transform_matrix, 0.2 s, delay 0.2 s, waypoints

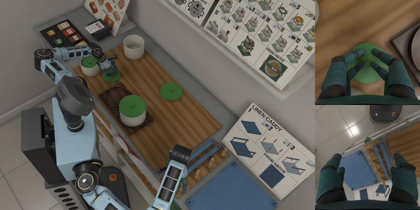R 420 -248 275, 0 0 -100, 0 100 0, 112, tips 19 -66 131, 19 66 131, -19 66 131, -19 -66 131. L 267 575 47, 40 -8 -91, -19 -98 0, 14, tips 19 15 131, 19 -15 131, -19 -16 131, -19 16 131. Base. Camera 189 -650 1492, 17 53 -83, 97 -25 4
right matrix: -1.000 0.000 -0.002 0.420 0.000 1.000 -0.002 -0.248 0.002 -0.002 -1.000 0.275; gripper: 0.112; thumb: 0.019 -0.066 0.131; index: 0.019 0.066 0.131; middle: -0.019 0.066 0.131; ring: -0.019 -0.066 0.131
left matrix: 0.898 -0.194 0.396 0.267 -0.176 -0.981 -0.080 0.575 0.404 0.002 -0.915 0.047; gripper: 0.014; thumb: 0.019 0.015 0.131; index: 0.019 -0.015 0.131; middle: -0.019 -0.016 0.131; ring: -0.019 0.016 0.131
base: 0.000 0.000 0.000

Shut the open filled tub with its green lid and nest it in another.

right matrix: -1.000 0.000 -0.001 0.420 0.000 1.000 -0.001 -0.249 0.001 -0.001 -1.000 0.275
left matrix: 0.898 -0.183 0.400 0.267 -0.168 -0.983 -0.073 0.575 0.407 -0.002 -0.914 0.046; gripper: 0.005; thumb: 0.019 0.010 0.131; index: 0.019 -0.010 0.131; middle: -0.019 -0.010 0.131; ring: -0.019 0.011 0.131
